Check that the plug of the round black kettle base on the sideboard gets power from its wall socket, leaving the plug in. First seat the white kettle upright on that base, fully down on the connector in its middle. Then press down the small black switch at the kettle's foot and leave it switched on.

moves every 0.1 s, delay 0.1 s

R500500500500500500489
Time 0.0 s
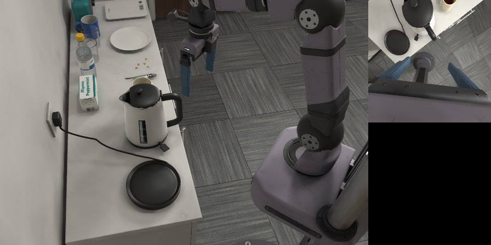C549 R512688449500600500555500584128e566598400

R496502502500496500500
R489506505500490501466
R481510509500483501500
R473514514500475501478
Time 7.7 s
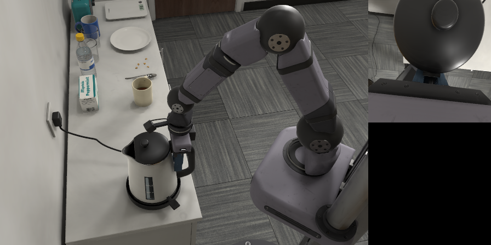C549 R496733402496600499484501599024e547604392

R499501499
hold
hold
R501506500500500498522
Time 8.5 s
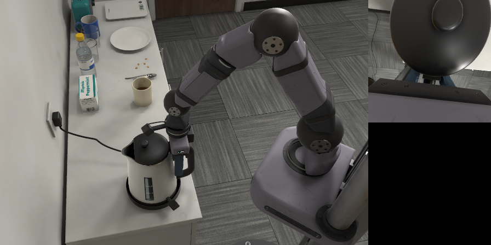C549 R496735402499600500484500599046e545605392

R505497501
R510494502
R519490503500501501500
R532484504500502503500
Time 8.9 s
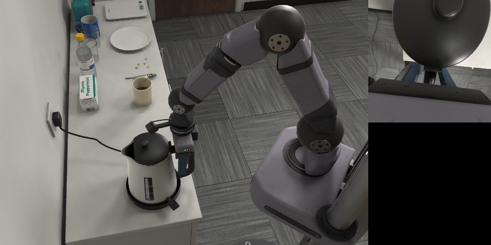C549 R500733403499600499484500599050e547604392

R539481502500504504492
R532486490500511504500
R519494476500519504489
R505502467501524503500
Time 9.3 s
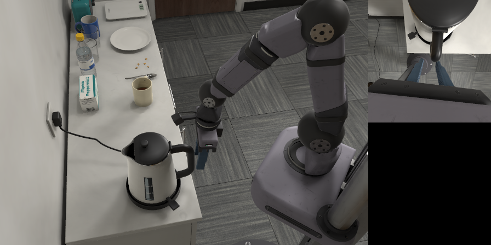C549 R514727400492600500497500600030e564597389

R496507465501525502489
R488512468500526502500
R481515473500528502490
R475517477500528502500
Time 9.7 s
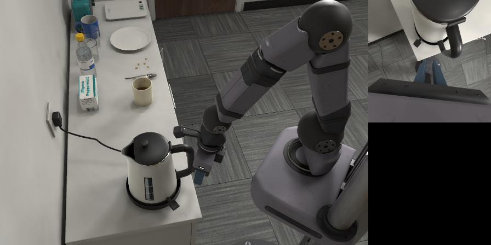C549 R513730388489599505530498595019e564596384

R472518479500528503491
R473518482500526503500
R477517486500522503500
R482517492500516502500
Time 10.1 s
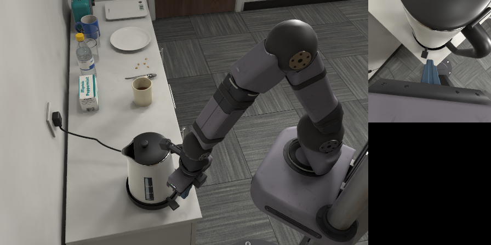C549 R500739377489599512569499573000e549603378

R486517496500509501500
R491515499500504501500
R495512500
R498507501
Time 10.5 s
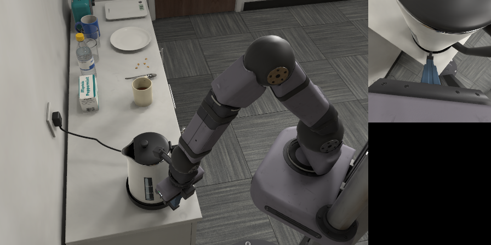C549 R495745376489599513577500564000e540609374

R499503500
hold
hold
hold
hold
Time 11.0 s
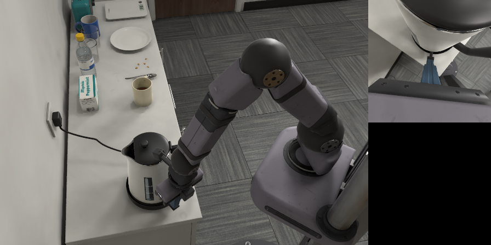C549 R494747376489598513577500564000e538610374

hold
R501500501
hold
R500500501
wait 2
